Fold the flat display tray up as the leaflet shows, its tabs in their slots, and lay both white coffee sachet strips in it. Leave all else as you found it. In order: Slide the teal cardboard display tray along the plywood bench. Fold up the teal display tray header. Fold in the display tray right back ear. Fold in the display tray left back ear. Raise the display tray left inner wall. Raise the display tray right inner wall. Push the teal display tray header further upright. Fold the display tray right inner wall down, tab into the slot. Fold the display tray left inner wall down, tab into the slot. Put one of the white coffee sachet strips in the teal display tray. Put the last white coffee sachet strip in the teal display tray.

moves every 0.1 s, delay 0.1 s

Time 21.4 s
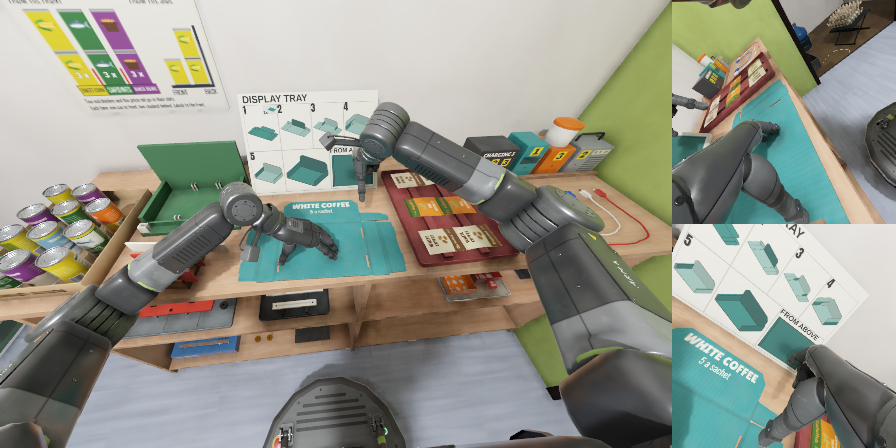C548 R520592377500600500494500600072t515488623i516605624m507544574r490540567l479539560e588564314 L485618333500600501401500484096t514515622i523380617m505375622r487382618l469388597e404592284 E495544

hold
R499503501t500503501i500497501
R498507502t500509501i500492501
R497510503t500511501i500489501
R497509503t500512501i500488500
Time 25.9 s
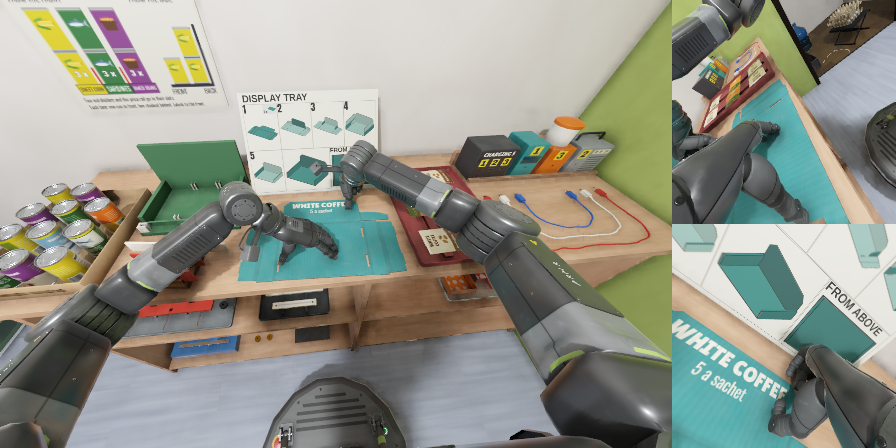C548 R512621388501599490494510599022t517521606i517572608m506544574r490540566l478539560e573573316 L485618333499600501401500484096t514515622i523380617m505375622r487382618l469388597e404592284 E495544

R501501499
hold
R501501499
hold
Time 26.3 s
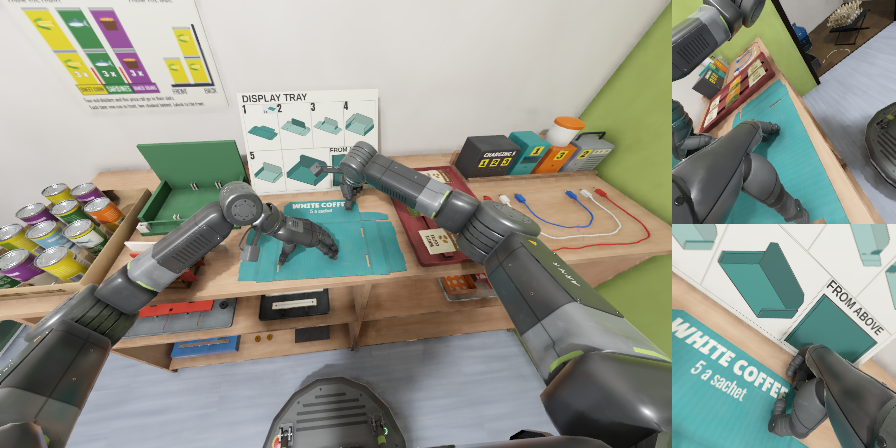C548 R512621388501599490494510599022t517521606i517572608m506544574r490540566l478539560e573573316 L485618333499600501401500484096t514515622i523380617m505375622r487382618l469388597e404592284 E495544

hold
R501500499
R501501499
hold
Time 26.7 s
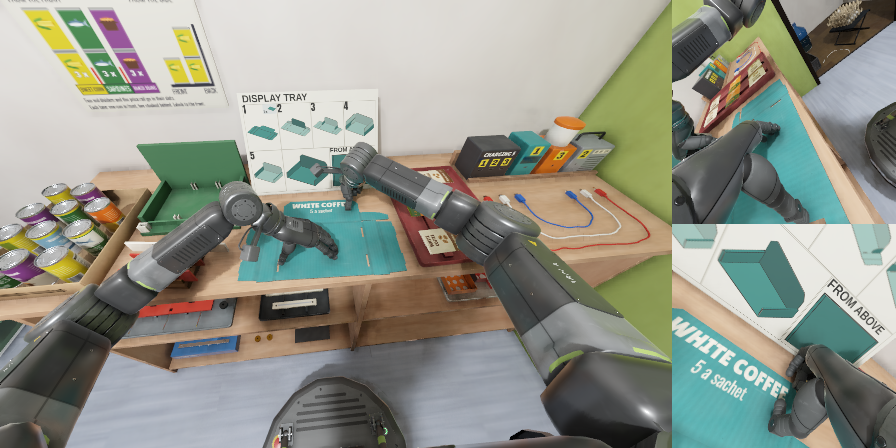C548 R513622388501599490494510599022t517521606i517572608m506544574r490540566l478539560e574574316 L485618333499600501401500484096t514515622i523380617m505375622r487382618l469388597e404592284 E495544

R500501500
R500501500
hold
R500501499
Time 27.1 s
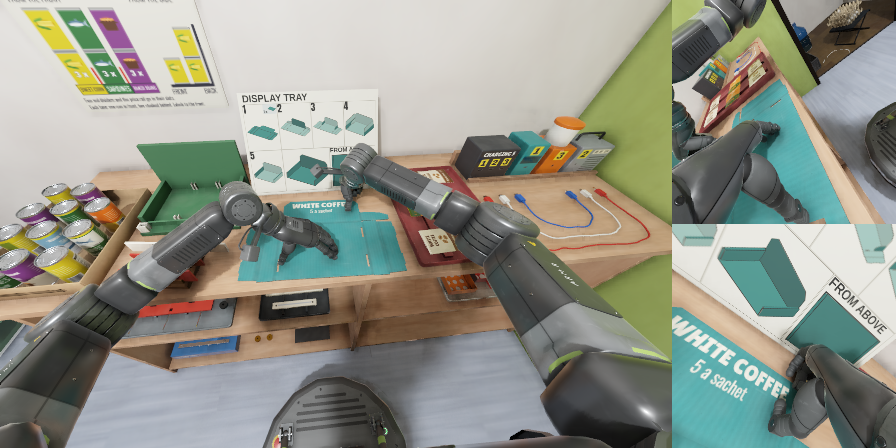C548 R512622388501600490494510599021t517521606i517572607m506544574r490540566l478539560e573574316 L485618333499600501401500484096t514515622i523380617m505375622r487382618l469388597e404592284 E495544

Ri500501500
hold
R500499499
hold
hold
Ri500501501
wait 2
Ri499501501
R500500498
hold
R501500497
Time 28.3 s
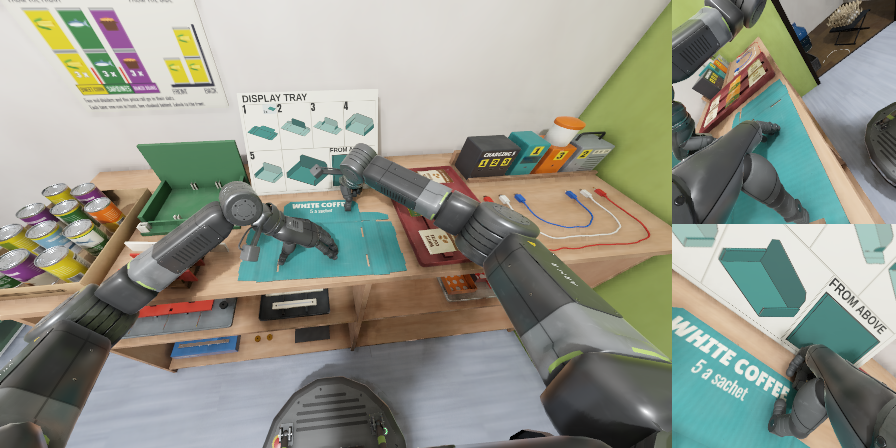C548 R512622388501600490494510599022t517521606i516573608m506544574r490540566l478539560e573574316 L485618333499600501401500484096t514515622i523380617m505375622r487382618l469388597e404592284 E495544

R501500497
R501500497
R501500497499500500500
R501500497
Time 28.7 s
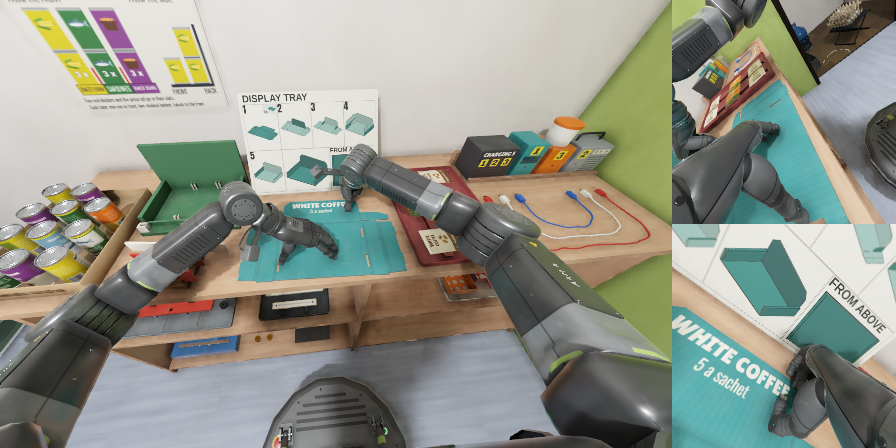C548 R512622387501599490494510599022t517521606i516573608m506544574r490540566l478539560e574574315 L485618333499600501401500484096t514515622i523380617m505375622r487382618l469388597e404592284 E495544

R501500497i500499500
R501500497
R501500497
hold
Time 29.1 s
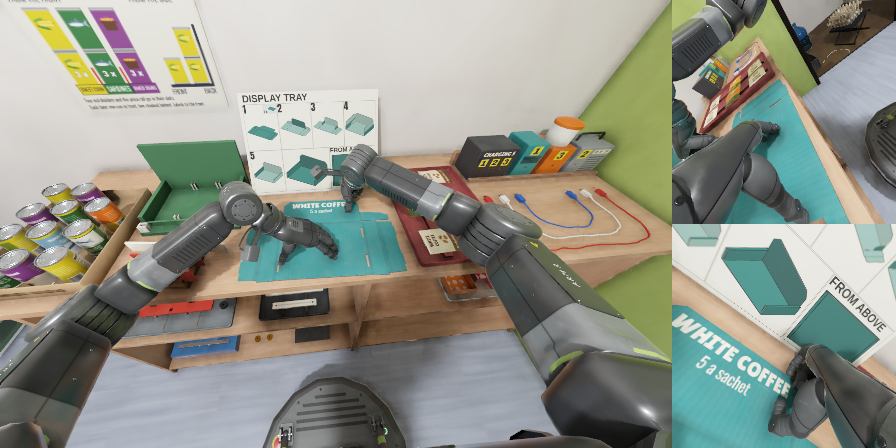C548 R512622386501599490494511599022t517521606i516574608m506544574r490540566l478539560e575574315 L485618333499600500401500484096t514515622i523380617m505375622r487382618l469388597e404592284 E495544

R501500497
Ri500498500
R500500498
Ri500497500
hold
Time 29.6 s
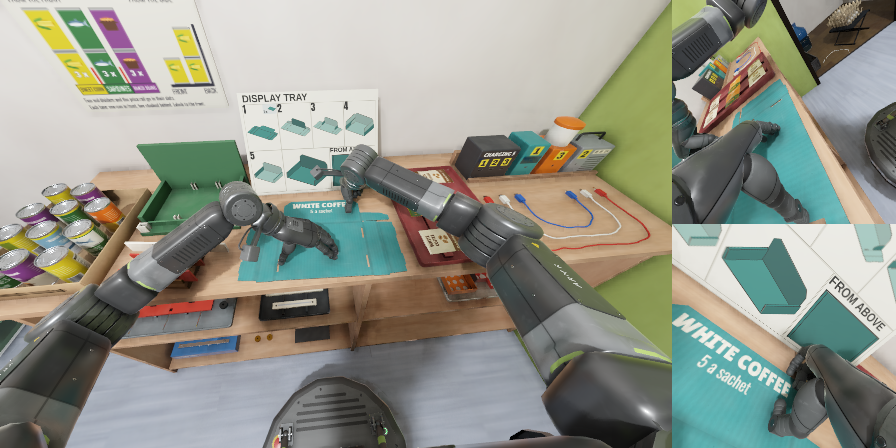C548 R513622386501599489494511599023t517521606i516574608m506544574r490540566l478539560e575574315 L485618333499600501401500484096t514515622i523380617m505375622r487382618l469388597e404592284 E495544

Ri500496500
R500500497
R500500496
R500500496
R499499496i501495499
R499498497
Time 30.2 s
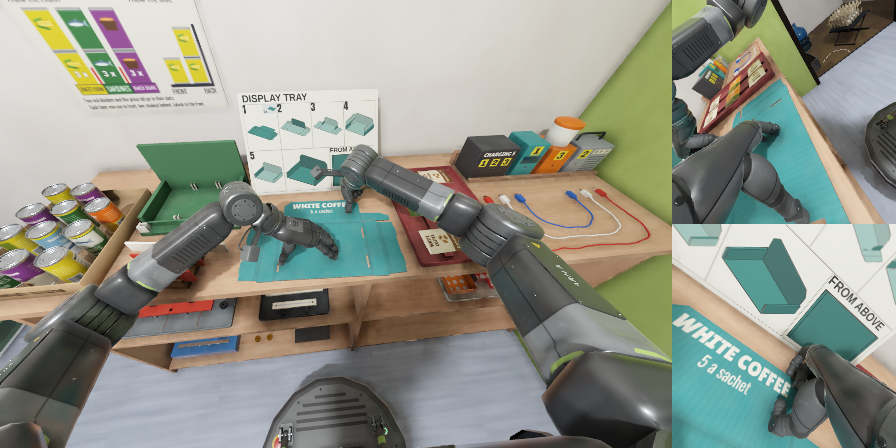C548 R513622385501599490494510599023t517521606i516574608m506544574r490540566l478539560e575574315 L485618333500600500401500484096t514515622i523380617m506375622r487382618l469388597e404592284 E495544

R499497497
R499495498i501494498
R499493498
R499491498i501493498
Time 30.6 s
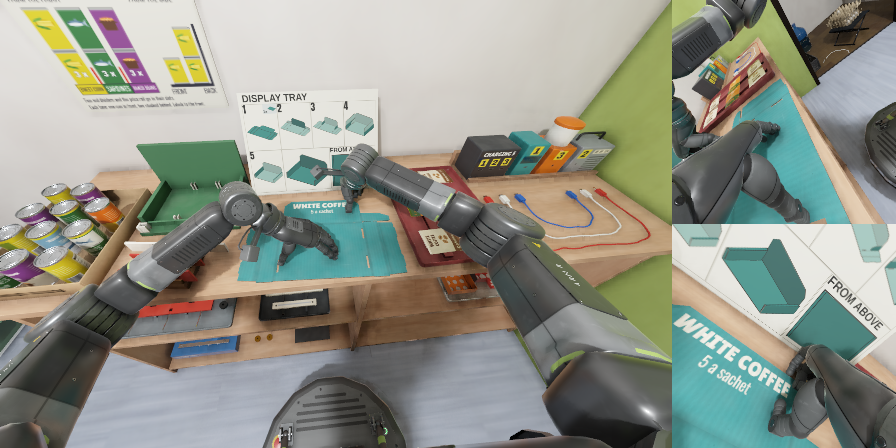C548 R513620385502599489494511599023t517521606i516574608m506544574r490540566l478539560e575574315 L485618332500600500401500484096t515515622i523380617m507375622r487382618l469388597e404592284 E495544

R499490497
R499489497
R499489496
R500489497i500503500
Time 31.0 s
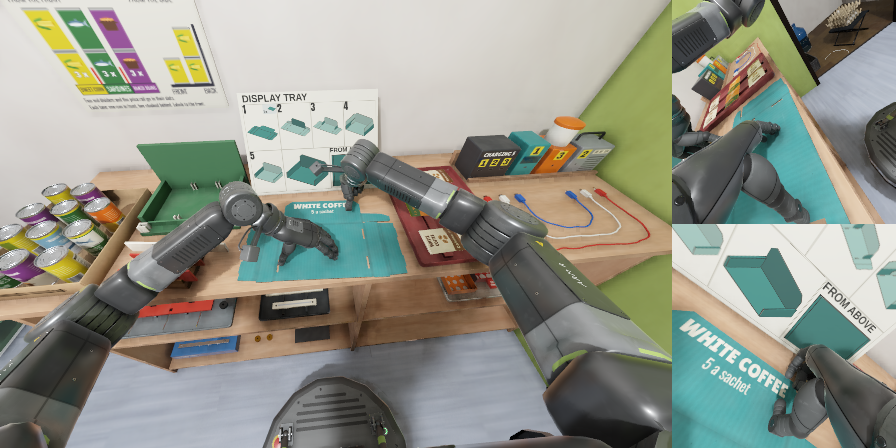C548 R513617384501599489494511599019t517521606i517568607m506544574r490540566l478539560e576573315 L485618332499600500401500485096t514515622i523380617m507375622r487382618l469388597e404592284 E495544

R500490497i499504501
Ri499504501
R500496499
hold
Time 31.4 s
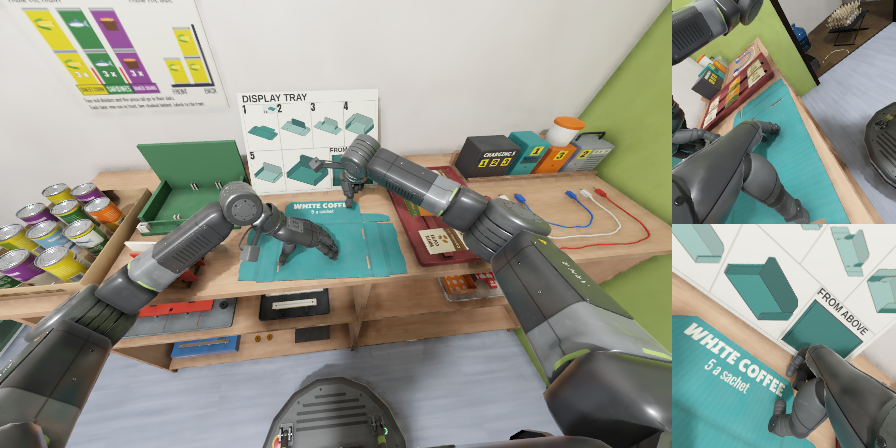C548 R513615384501599489494511599021t517521606i517572608m506544574r490540566l478539560e576572316 L485618333499600500401500485096t514515622i523380617m507375622r487382618l469388597e404592284 E495544

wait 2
L499508498
L499510498
L499511498
L499512498m496502500
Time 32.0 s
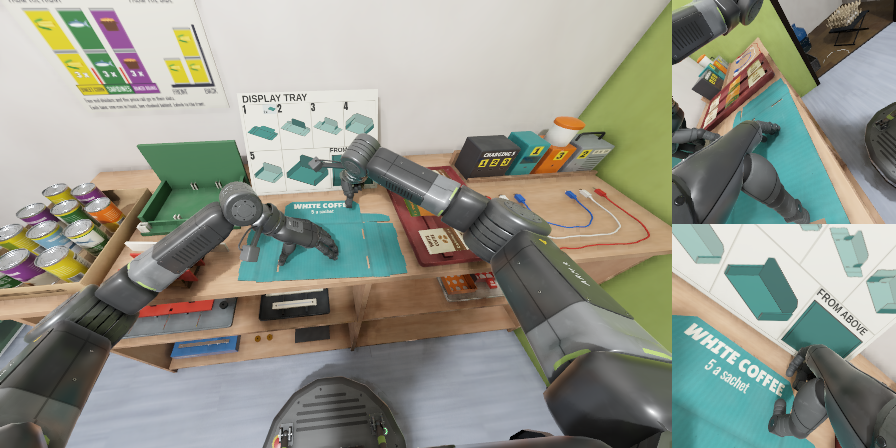C548 R513615384501599489494511599022t517521606i517572608m506544574r490540566l478539560e576572316 L485618333500600501401500485096t514515622i523380617m507375622r487382618l469388597e404592284 E495544

Lm493504500
Lm491505501
L498512499m491507502
L498512500m492508504
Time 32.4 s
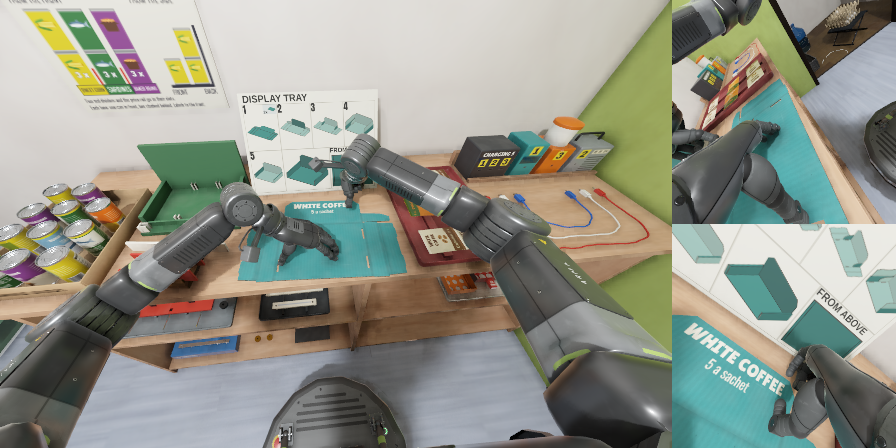C547 R512615384501599489494511599022t517521606i517572608m506544574r490540566l478539560e576572316 L485618332500600501401500486096t513516621i523380617m503375620r487382618l469388597e404592285 E495544

Lm493506504
hold
hold
Rt510499500
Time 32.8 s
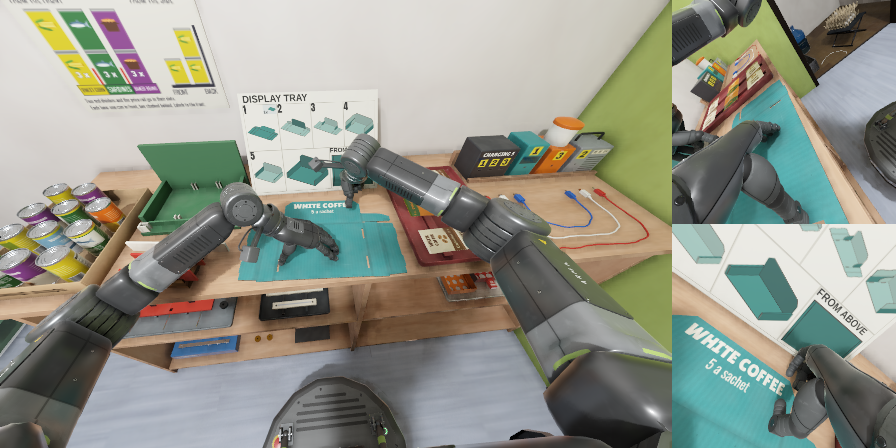C547 R512615384501599489494511599022t517521606i517572608m506544574r490540566l478539560e576572316 L485618333500600501401500486096t513517621i523380617m502376621r487382618l469388597e404592285 E495544

hold
Rt510499500
Rt509499500
Rt509499499
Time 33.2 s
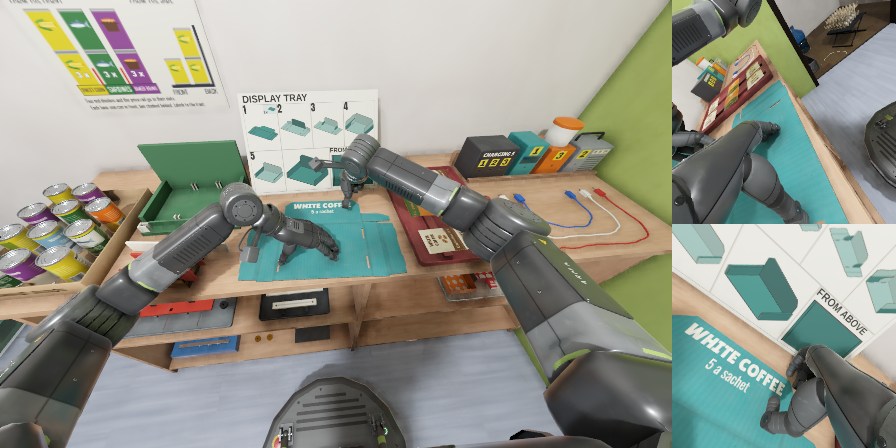C547 R512615384501599489494511599023t530520606i517572608m506544574r490540566l478539560e576572316 L485618333500600501401500486096t513517621i523380617m502376621r487382618l469388597e404592285 E495544

Rt509499499
Rt508500499
Rt508500498
Rt508500498
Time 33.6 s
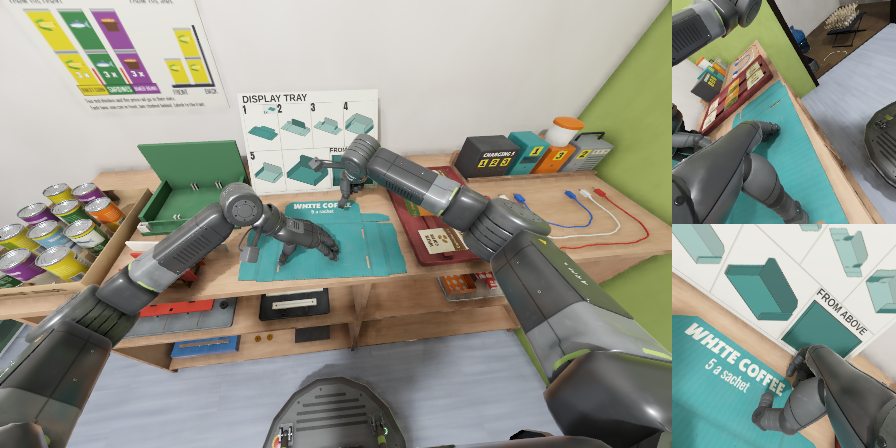C547 R512615384501599489494511599023t540519605i517572608m506544574r490540566l478539560e576572316 L485618333500600501401500486096t513517621i523380617m502376621r487382618l469388597e404592285 E495544

Rt508500498
Rt508501498
Rt508501497
Rt507501497
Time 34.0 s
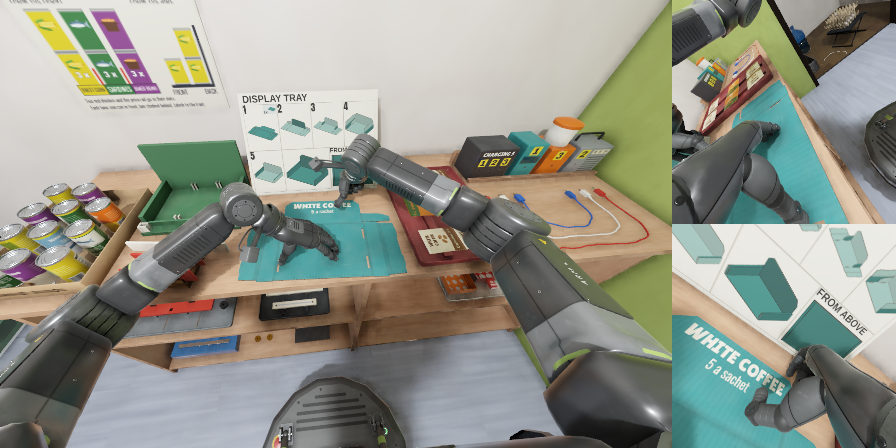C547 R512615384501599489494511599023t550520602i517572608m506544574r490540566l478539560e576572316 L485618333500600501401500486096t513517621i523380617m502376621r487382618l469388597e404592285 E495544

Rt507501497
R500500501t507501496
R500501502t507501496
Rt507501496
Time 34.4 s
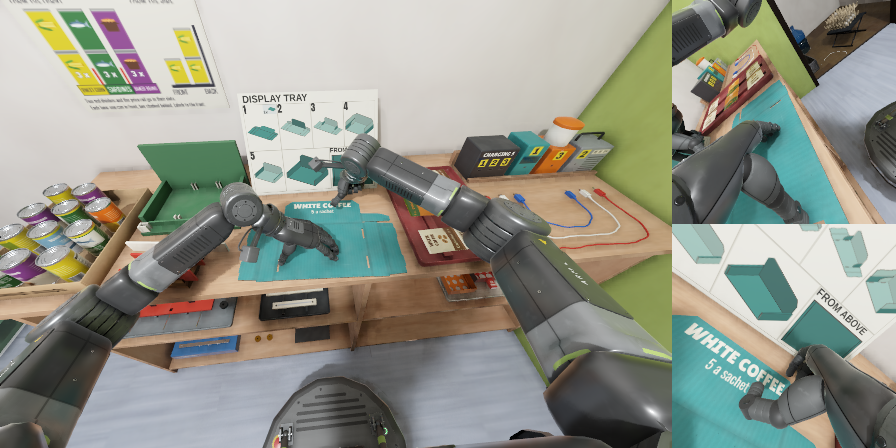C547 R512615384501599489494511599021t559522597i517572608m506544574r490540566l478539560e576572316 L485618333500600501401500486096t513517621i523380617m502376621r487382618l469388597e404592285 E495544

Rt507501496
hold
hold
R500503502503500500500
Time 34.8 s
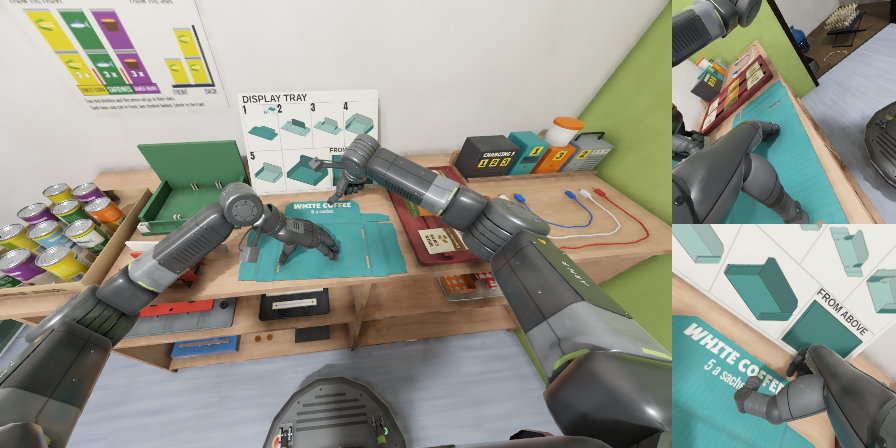C547 R512615384501599489494511599020t566523593i517572608m506544574r490540566l478539560e576572316 L485618333500600501401500486096t513517621i523380617m502376621r487382618l469388597e404592285 E495544

R500506503505500500500
R500508504506501501500
R500508504506501501500
R500509504507501501500
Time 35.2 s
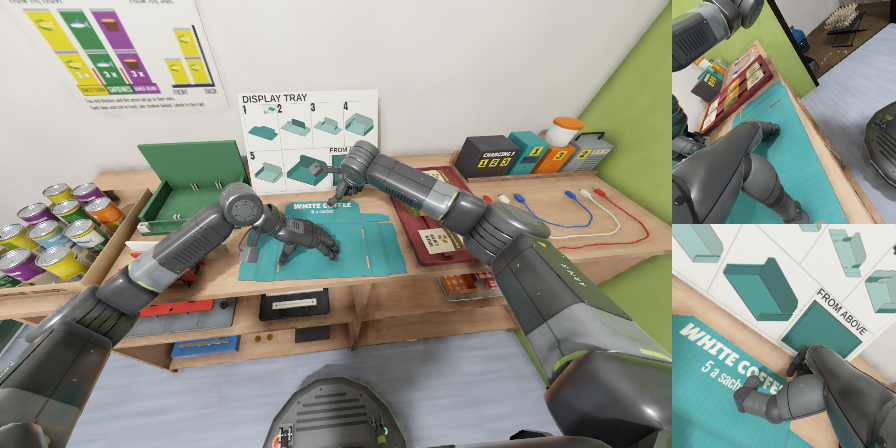C547 R512617386501600497494503600020t566523593i517572608m506544574r490540566l478539560e577574315 L485618333500600501401500486096t513516621i523380617m502375621r487382618l469388597e404592285 E495544

R500509504507501500500
R500511503
R500512502502500500500
R499509502
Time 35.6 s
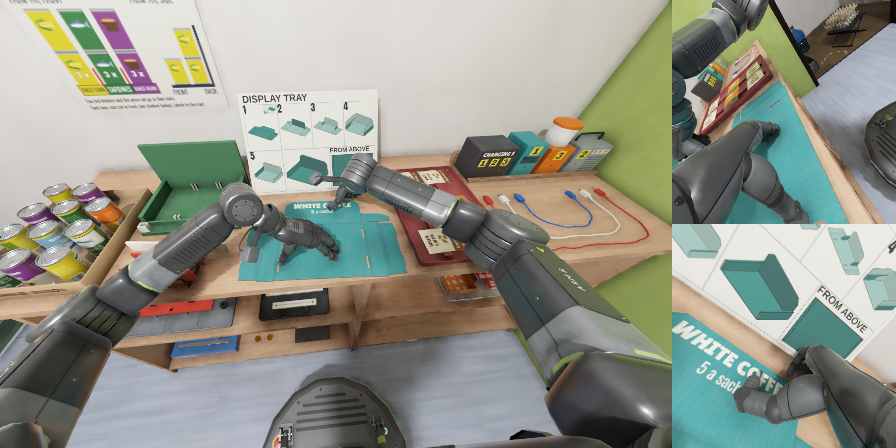C547 R512622387500600503495497600020t566523593i517572608m506544574r490540566l478539560e578577314 L485618333500600501401500486096t513516621i523380617m502375621r487382618l469388597e404592285 E495544

hold
R500501501
hold
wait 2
R500501500
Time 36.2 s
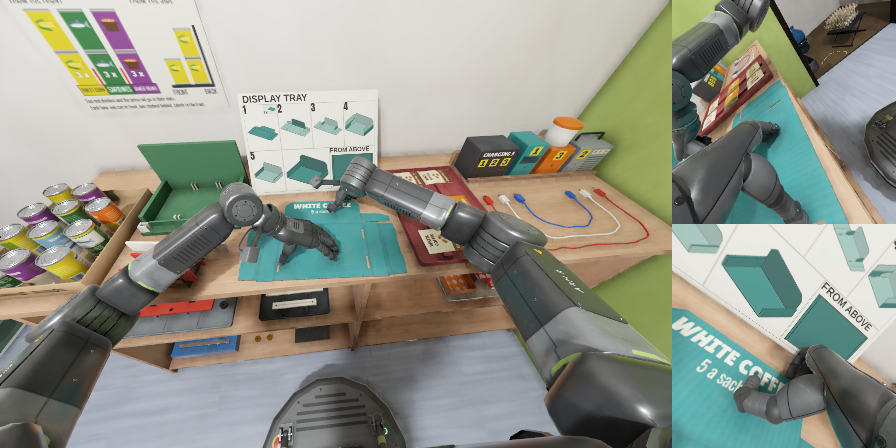C547 R512622387500600503495497600020t566523593i517572608m506544574r490540566l478539560e578577314 L485618333500600501401500486096t513516621i523380617m502375621r487382618l469388597e404592285 E495544

hold
R500502501
R500502501
R500502501
R500502500
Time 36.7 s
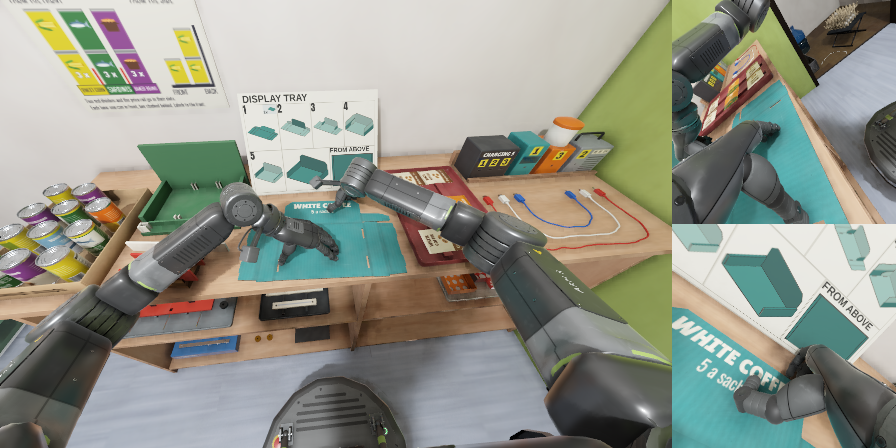C547 R512623387500600504495496600020t566523593i517572607m506544574r490540566l478539560e578578314 L485618333500600501401500486096t513516621i523380617m502375621r487382618l469388597e404592285 E495544

L498513501
hold
hold
R500502501
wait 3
R500502500
R500503499
R500502498
R500502497
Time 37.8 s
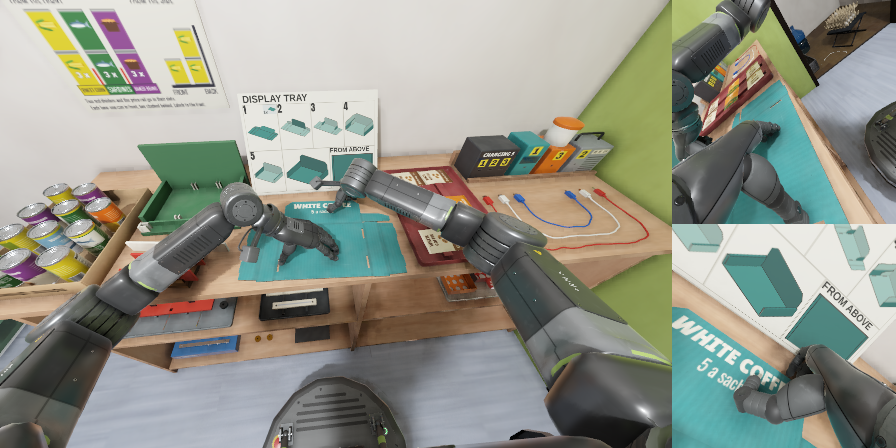C547 R512623387500600504495496600020t566523593i517573607m506544574r490540566l478539560e578578314 L485618333500600501401500486096t513517621i523380617m502376621r487382618l469388597e404592285 E495544

hold
R501502498
R501502498
R501502498
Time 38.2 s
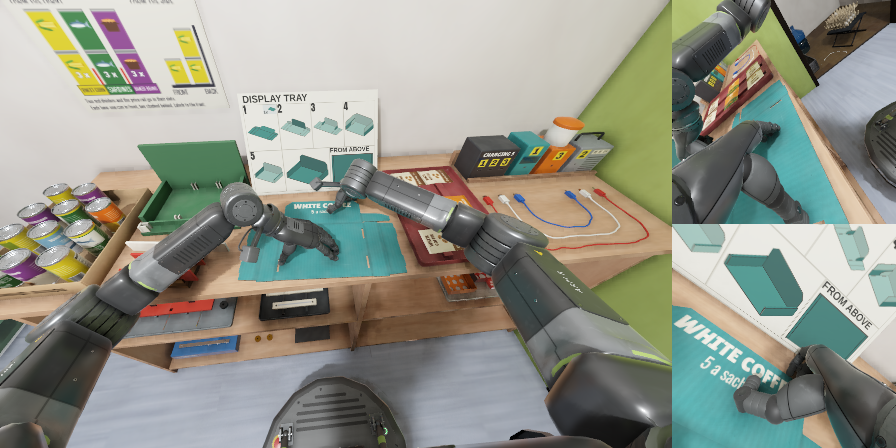C547 R512623386500600504495496600021t566523593i516573607m506544574r490540566l478539560e579578314 L485618333500600501401500486096t513517621i523380617m502376621r487382618l469388597e404592285 E495544

R501502498
R501502498
R501503497
hold
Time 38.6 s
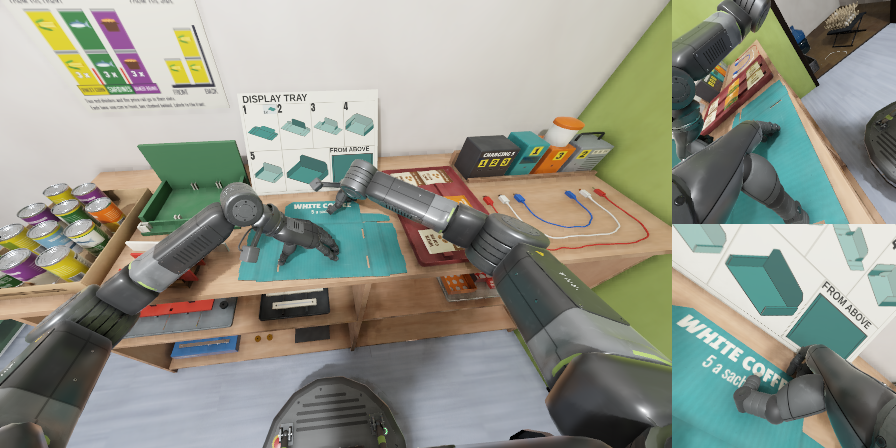C547 R512623385500600504495496600022t566523593i516576608m506544574r490540566l478539560e579578313 L485618333500600501401500486096t513517621i523380617m502375621r487382618l469388597e404592285 E495544

R501502497
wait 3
L497513500
R501502498
hold
hold
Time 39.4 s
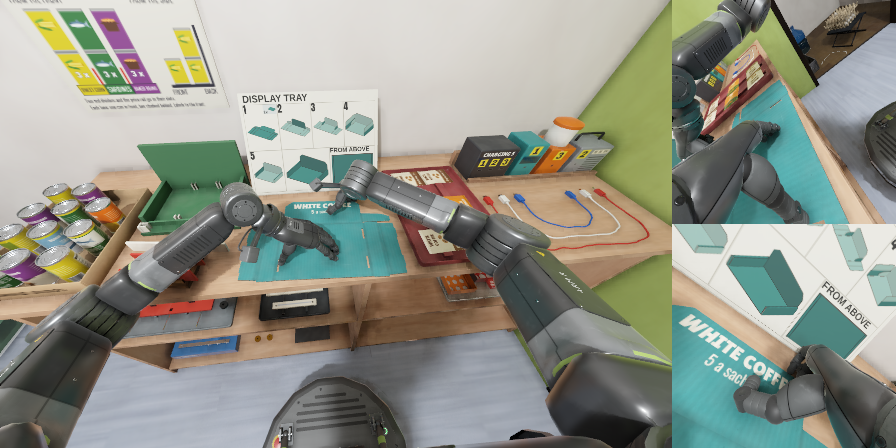C547 R512623385500600504495496600023t566523593i516577608m506544574r490540566l478539560e579578313 L485618332500600501401500486096t513517621i523380617m502375621r487382618l469388597e404592285 E495544

R501501499
R501500499
hold
R501499499
R501498499
R501497499
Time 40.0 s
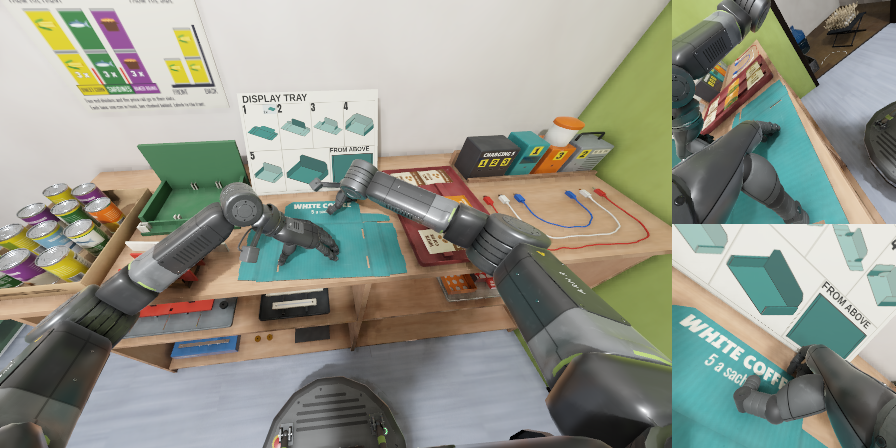C547 R512622384500600503495497600023t566523593i516577609m506544574r490540566l478539560e579578313 L485618332500600501401500486096t513517621i523380617m502375621r487382618l469388597e404592284 E495544

R501495499
R501494499
R501494499
R501495498
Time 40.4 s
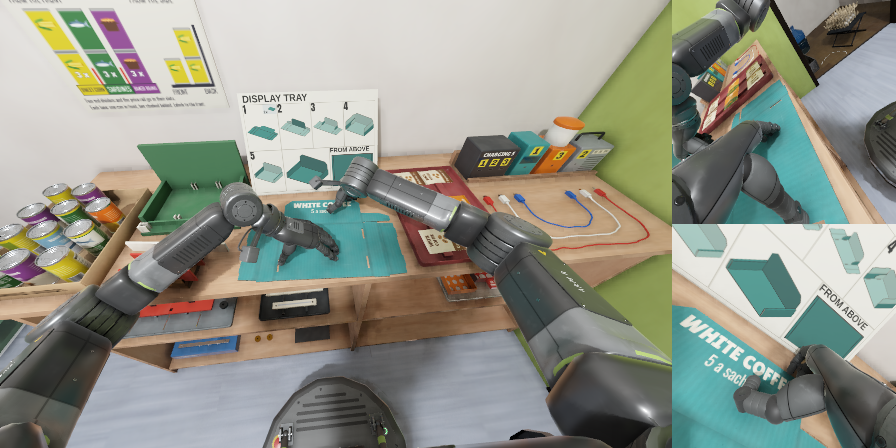C548 R512620384500600503495497600023t566523593i516577609m506544574r490540566l478539560e579577313 L485618332500600501401500486096t513517621i523380617m502375621r487382618l469388597e404592284 E495544

R501496498
R501497499
hold
hold
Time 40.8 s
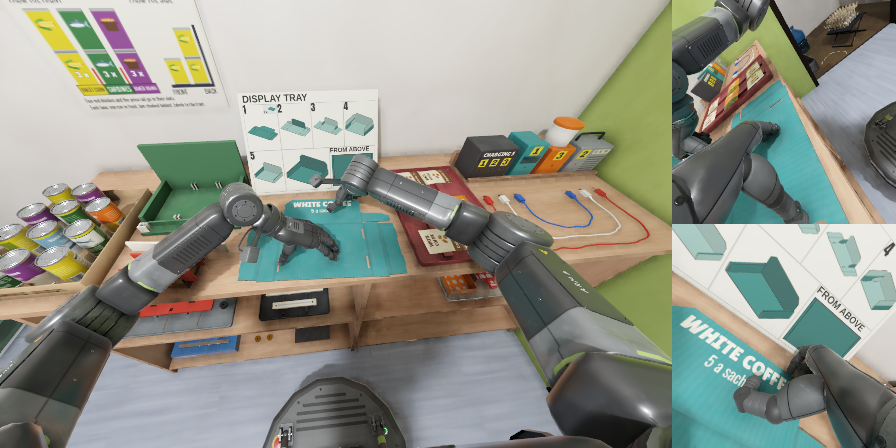C548 R512619384500600503495497600023t566523593i516578609m506544574r490540566l478539560e580577313 L485618332500600501401500486096t513517621i523380617m502375621r487382618l469388597e404592284 E495544

hold
R500498499
R500495498
R501493496
R501492496
R501492496
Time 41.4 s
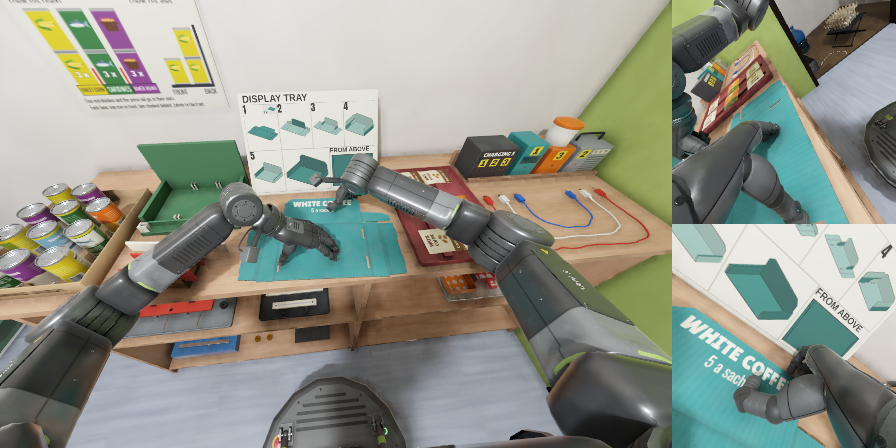C548 R512618383500600503495497600024t566523593i516579610m506544574r490540566l478539560e580576314 L485618332500600501401500486096t513517621i523380617m502375621r487382618l469388597e404592284 E495544

R501491496
R501491495
R500492497
R500493497
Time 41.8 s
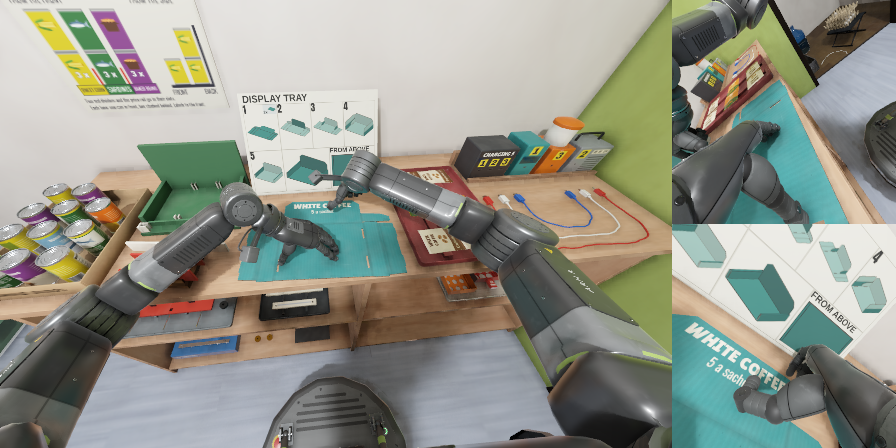C547 R512615382500600503495497600020t566523593i517572608m506544574r490540566l478539560e581575314 L485618332500600501401500486096t513517621i523380617m501375621r487382618l469388597e404592285 E495544

R500494496
R500494495
R501495495
R501494495
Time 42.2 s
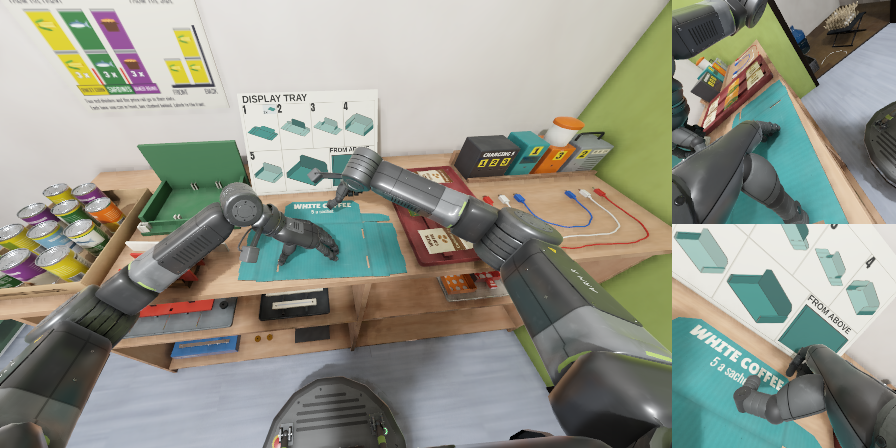C547 R512612380500600504495496600020t566523593i517572608m506544574r490540566l478539560e582575314 L485618333500600501401500486096t513516621i523380617m501375621r487382618l469388597e404592285 E495544

R501495494
R500495494
R500495493
R500495493
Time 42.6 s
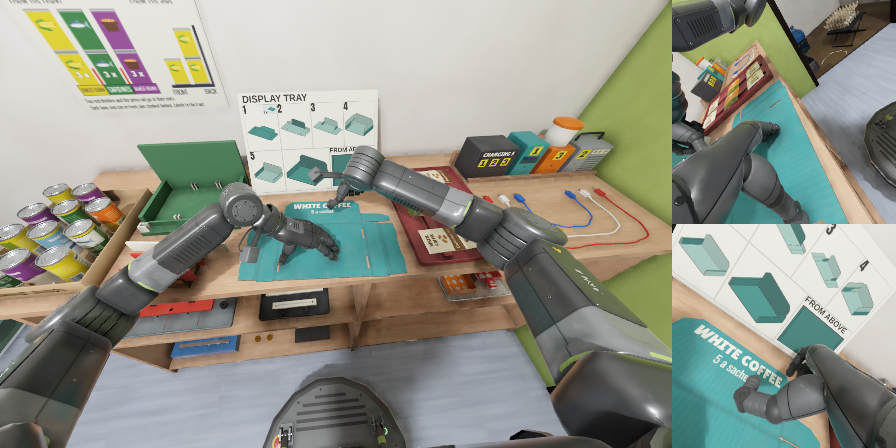C547 R513610378500600504495496600020t566523593i517572608m506544574r490540566l478539560e583574313 L485618333500600501401500486096t513516621i523380617m501375621r487382618l469388597e404592285 E495544

R500495493
R501495494
R501496494
R501496493
